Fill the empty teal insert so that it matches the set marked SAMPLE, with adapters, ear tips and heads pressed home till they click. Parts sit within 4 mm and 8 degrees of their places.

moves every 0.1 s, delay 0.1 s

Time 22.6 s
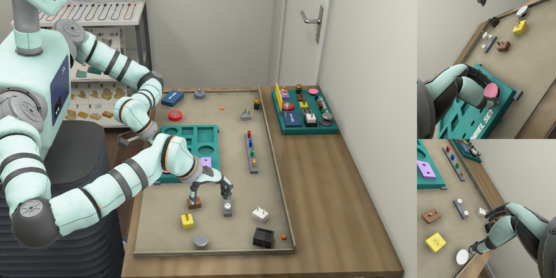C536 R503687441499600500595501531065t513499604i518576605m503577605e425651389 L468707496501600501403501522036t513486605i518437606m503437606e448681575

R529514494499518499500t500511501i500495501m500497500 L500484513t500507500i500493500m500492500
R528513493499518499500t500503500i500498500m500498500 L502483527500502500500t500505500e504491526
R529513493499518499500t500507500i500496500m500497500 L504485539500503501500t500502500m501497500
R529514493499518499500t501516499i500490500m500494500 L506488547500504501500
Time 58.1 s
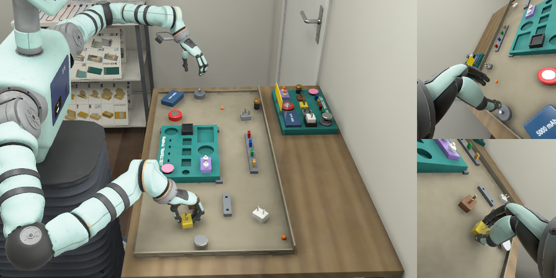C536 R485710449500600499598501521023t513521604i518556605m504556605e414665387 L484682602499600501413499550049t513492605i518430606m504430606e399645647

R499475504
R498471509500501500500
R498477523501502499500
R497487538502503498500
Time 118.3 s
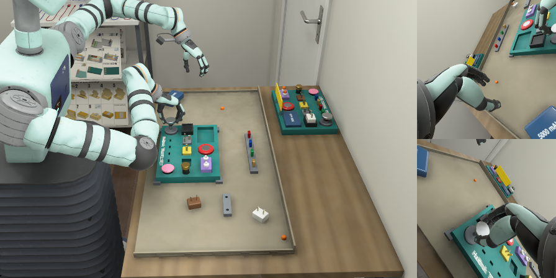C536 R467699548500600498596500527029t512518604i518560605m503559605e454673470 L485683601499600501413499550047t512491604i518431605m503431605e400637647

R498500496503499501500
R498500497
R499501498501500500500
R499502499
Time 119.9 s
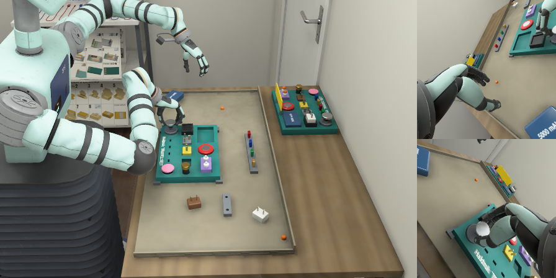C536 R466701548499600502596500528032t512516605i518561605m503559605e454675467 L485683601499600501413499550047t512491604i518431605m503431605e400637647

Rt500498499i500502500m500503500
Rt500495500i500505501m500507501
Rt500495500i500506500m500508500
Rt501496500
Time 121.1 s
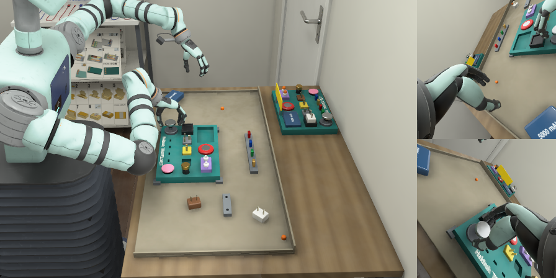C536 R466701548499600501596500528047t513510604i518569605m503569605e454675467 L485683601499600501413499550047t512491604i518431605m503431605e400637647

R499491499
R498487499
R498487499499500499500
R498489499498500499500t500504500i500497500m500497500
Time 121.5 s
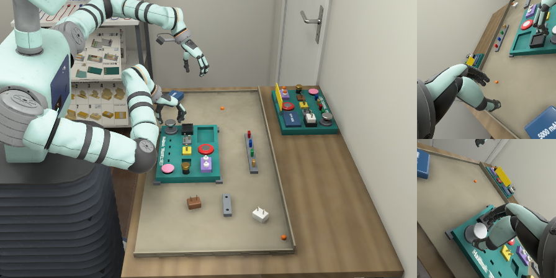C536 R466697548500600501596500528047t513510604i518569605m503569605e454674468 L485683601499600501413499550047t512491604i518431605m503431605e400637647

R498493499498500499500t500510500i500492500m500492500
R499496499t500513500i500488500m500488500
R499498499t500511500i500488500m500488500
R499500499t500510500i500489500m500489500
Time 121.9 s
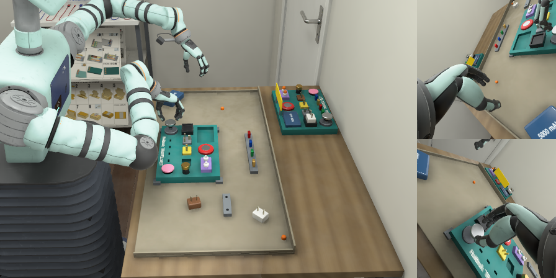C536 R466696547500600499596500528024t513521604i518558605m503558605e455673469 L485683601499600501413499550047t512491604i518431605m503431605e400637647

Rt500502500i500495500m500495500
R499500499t500502500i500497500m500497500
R498501499t500502500
R498502499t500503500i500499500
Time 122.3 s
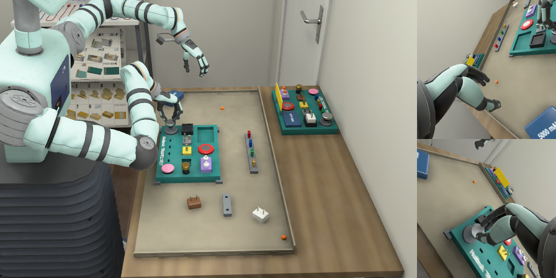C536 R466697547501600499596500528015t513525604i518552605m503552605e454673469 L485683601499600501413499550047t512491604i518431605m503431605e400637647

R499503499t500503499i500496499m500498499
R499504499t500501500i500499500m500499500
R499505499t500504499i500497499m500498499
R499507499t501509497i499494498m500497499
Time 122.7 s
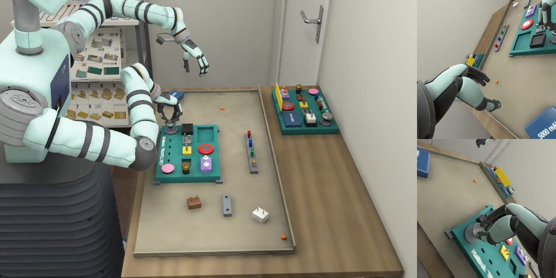C536 R466698548501600499596499528010t513527604i518550605m503550604e454674469 L485683601499600501413499550047t512491604i518431605m503431605e400637647

R499507499t501514496i499491497m500496499
Rt501511496
R499499498t500506498i500495498
R498494498t499491503i501507502m500505502
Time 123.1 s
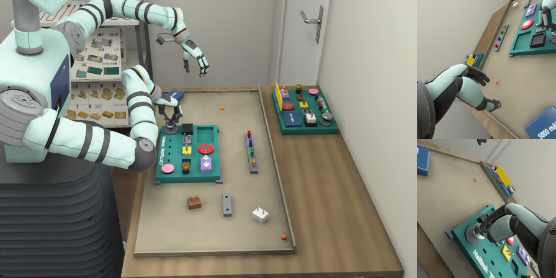C536 R466699548501600499596500528000t514537601i517545603m503547603e454674469 L485683601499600501413499550047t512491604i518431605m503431605e400637647

R498490498m500506502
R498488498i500505502m500504502
R499491499
R499496499
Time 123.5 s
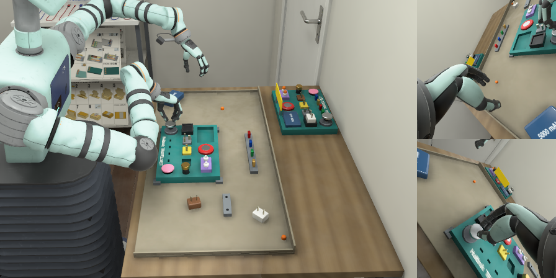C536 R466696547500600499596500528011t513528604i517551606m503552606e455673469 L485683601499600501413499550047t512491604i518431605m503431605e400637647

hold
Rm500500499
R499498498 L498499499
R500495491500499500500 L493502500
R502493481t500497500i500503499m500503500e508492481 L487507501500499500500t500502500i500498500m500498500
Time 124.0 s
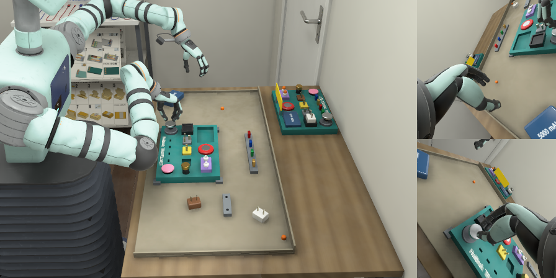C536 R466695546500600499596500529011t513528604i517551606m503551605e455673468 L484684602499600501413499550047t512491604i518431605m503431605e399637647

R505492469500498500500t500491500i500508499m500508500e509492469 L479515501t500508500i500492500m500492500
R507492459500497500500t500491500i500509500m500509500 L473522502500498500500t500510500i500490500m500490500
R509493454500496500500 L470527503
R511493451500496500500 L469529504500498500500
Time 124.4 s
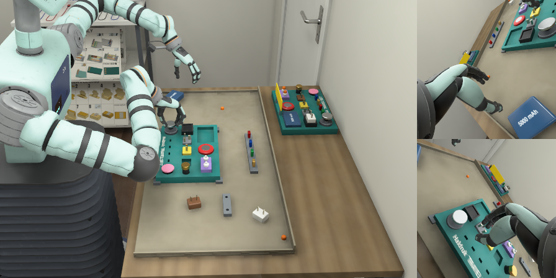C536 R470693530501600500594499533028t513519604i517560605m503560605e457671450 L474693603499600501412499548065t512499605i518422605m503422605e391629647

R511492450499496501500 L471529504500498501500
R511492451499496501500 L475526504500498501500
R511493452499497500500 L481519503
R510494451499497500500 L486512501
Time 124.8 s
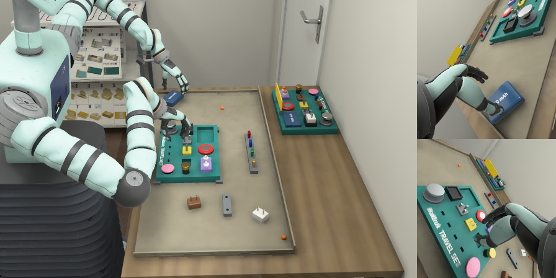C536 R475690508501600499592500538030t513519604i517560605m503561605e453670428 L463705605499600500411499545068t512501604i518421605m503421605e388623646

R510492450500496500500e476497454 L492505499
R510491450500496500500e474496456
R510491450499497500500e473492459
R510492450499497500500e470490462
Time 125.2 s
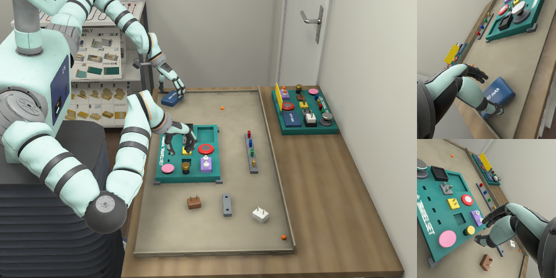C536 R480687487501600499590500544030t513519604i517560605m503561605e441667408 L462707605499600500411499545068t512501604i518421605m503421605e388623646

R509492451500496500500e468490465 L499498500
R509493450500496500500e468489468
R509493450499496500500e469488473
R509492451499496500500e471489478
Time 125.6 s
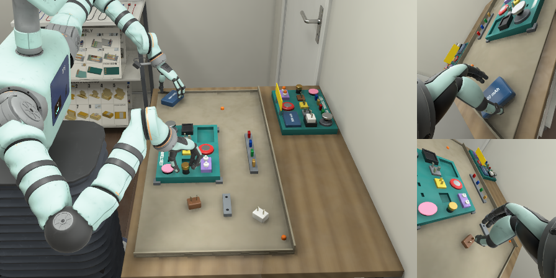C536 R484684465501600499587500549030t513519604i517560605m503561605e427662393 L462707605499600500411499545068t512501604i518421605m503421605e388623646

R510493454500497500500
R510494458500497500500
R508496468
R505498480499499500500
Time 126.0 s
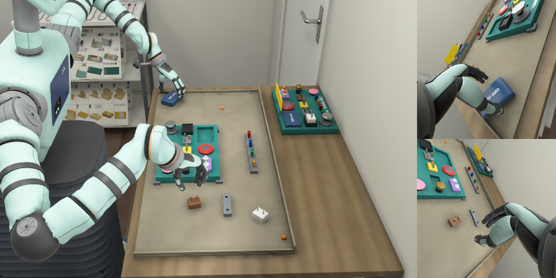C536 R489681447500600500585500553030t513519604i517560605m503561605e417658387 L462707605499600500411499545068t512501604i518421605m503421605e388623646

R502499490
hold
hold
hold
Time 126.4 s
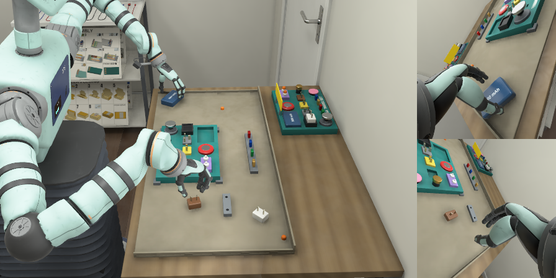C536 R490682445500600499584500554030t513519604i517560605m503561605e416658386 L462707605499600500411499545068t512501604i518421605m503421605e388623646

hold
hold
R499499501
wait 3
L498503500
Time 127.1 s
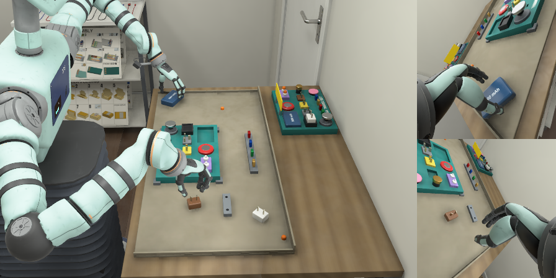C536 R490682445500600499584500554030t513519604i517560605m503561605e417658386 L462707605499600500411499545068t512501604i518421605m503421605e388623646

L498508501500499500500
L499510502
L500509502
L499505501
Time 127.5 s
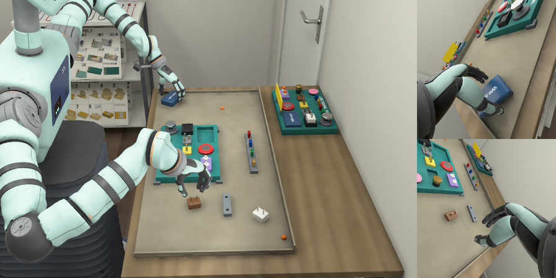C536 R490682445500600499584500554030t513519604i517560605m503561605e417658386 L462711605498600500410499545068t512501604i518421605m503421605e387630648

hold
hold
Lt500497500i500504500m500503500
L499499500t500495500i500506500m500505500
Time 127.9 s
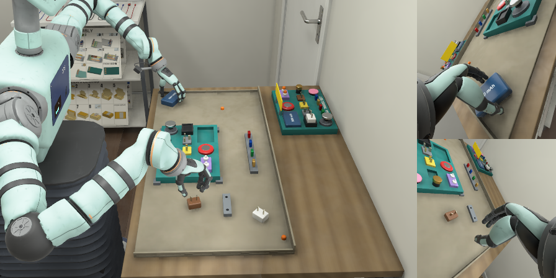C536 R490682445500600499584500554030t513519604i517560605m503561605e417658386 L462712605498600500410498545067t512500604i518422605m503421605e387630648

L499500500i500506500
Lt500495500i500506500m500505500
Lt500495500i500506500m500505500
Lt500495500i500506500m500505500
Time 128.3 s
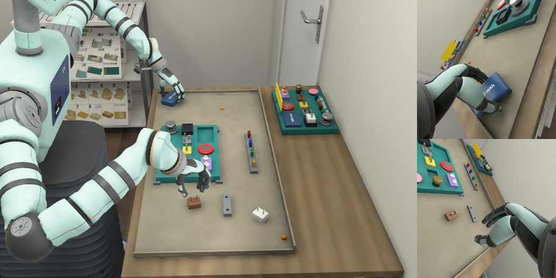C536 R490682445500600499584500554030t513519604i517560605m503561605e417658386 L462712605498600500410498545054t512495604i518429605m503428605e386631648

Lt500495500i499500500m500505500
Lt500501500i500499500m500505500
Lt501495500i500504500m500501500
Lt501484499i500511499m500504499
Lt502474496i500516498m500507498
Lt502474496i499516498m500508498
Lt502473495i499517497m500509498
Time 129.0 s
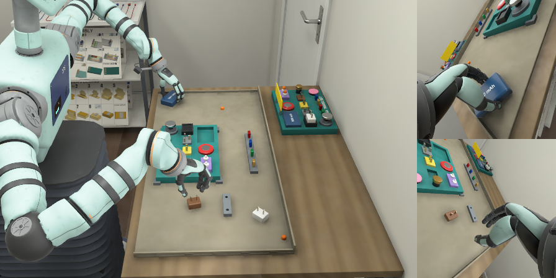C536 R490682445500600499584500554030t513519604i517560605m503561605e417658386 L462712605498600500410498545049t513492604i518431605m503431605e386631648

hold
Li500518497
Lt501474495
L499498499
L501494495500499499500
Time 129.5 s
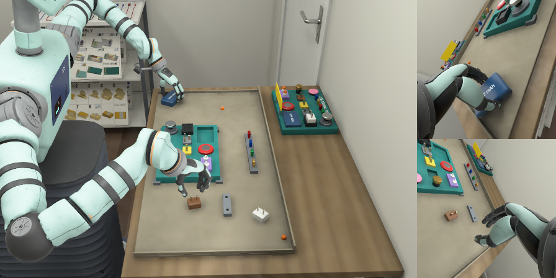C536 R490682445500600499584500554030t513519604i517560605m503561605e417658386 L462712605498600500410498544049t513492604i518431605m503431605e386631648

L505490489501498499500
L510489477501496499500
L516488466501493498500
L520486460501491498500
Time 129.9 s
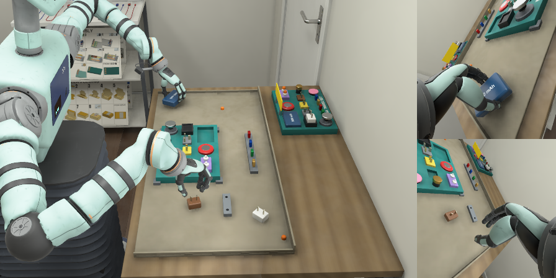C536 R490682445500600499584500554030t513519604i517560605m503561605e417658386 L466709598500600501408499540049t512492604i518431605m503431605e389643648

L521485457501491498500
L521485456501491497500
L520485457501491497500
L520485458501491497500
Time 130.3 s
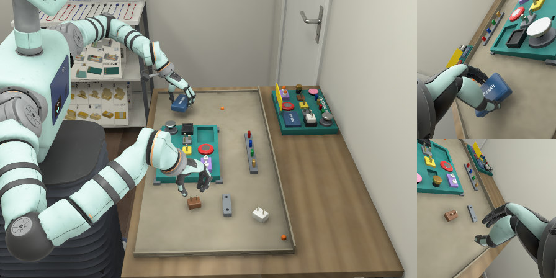C536 R490682445500600499584500554030t513519604i517560605m503561605e417658386 L476703579502600503404502527048t512492604i518431605m503431605e407662641

L520486459501491497500
L519486459501491497500
L519485458501491497500
L519485458501491498500
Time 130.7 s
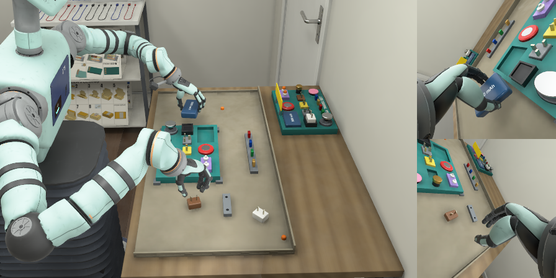C536 R490682445500600499584500554030t513519604i517560605m503561605e417658386 L485698561506600505401505513048t512492604i518431605m503431605e428670626

L519486460501491498500
L517492465500492497500
L514500472500494497500
R498498501 L508510483500496498500
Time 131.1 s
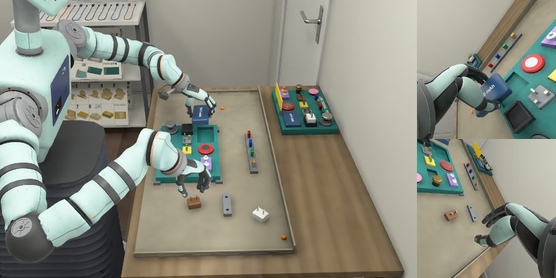C536 R490682445500600499584500554030t513519604i517560605m503561605e417658386 L494694544508599507400508500048t512492604i518431605m503431605e442672608

L503518492
L500519499
L500516502
L499509502
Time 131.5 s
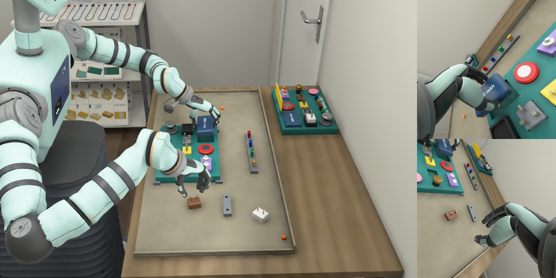C536 R490682445500600499584500554030t513519604i517560605m503561605e416658386 L496702540509599507400509498048t512492604i518431605m503431605e441677606

hold
hold
hold
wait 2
L499499502
